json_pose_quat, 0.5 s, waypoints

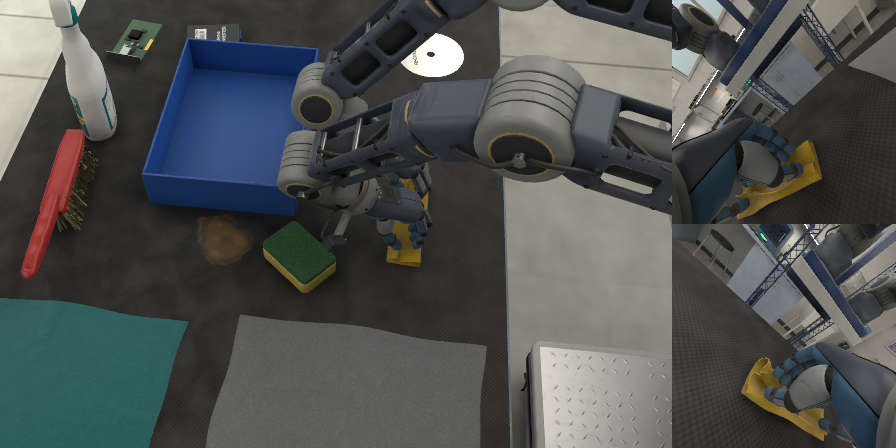R 655 -144 24, -20 1 -98, -95 24 19, 13, tips 13 27 104, 18 52 105, 3 52 105, -11 52 102. L 654 -40 25, -19 0 -98, 95 24 -19, 12, tips 13 -27 105, 18 -52 105, 4 -52 105, -11 -52 102. Camera 698 624 953, 5 -59 -80, -99 -11 1
{"right": {"position": [0.655, -0.144, 0.024], "rotation": [0.076, 0.612, -0.785, -0.063], "gripper": 0.013, "thumb": [0.013, 0.027, 0.104], "index": [0.018, 0.052, 0.105], "middle": [0.003, 0.052, 0.105], "ring": [-0.011, 0.052, 0.102]}, "left": {"position": [0.654, -0.040, 0.025], "rotation": [0.076, -0.615, -0.783, 0.060], "gripper": 0.012, "thumb": [0.013, -0.027, 0.105], "index": [0.018, -0.052, 0.105], "middle": [0.004, -0.052, 0.105], "ring": [-0.011, -0.052, 0.102]}}

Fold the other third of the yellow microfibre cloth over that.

{"right": {"position": [0.655, -0.144, 0.021], "thumb": [0.013, 0.026, 0.104], "index": [0.017, 0.052, 0.105]}, "left": {"position": [0.657, -0.040, 0.020], "rotation": [0.076, -0.615, -0.783, 0.059], "ring": [-0.010, -0.052, 0.102]}}
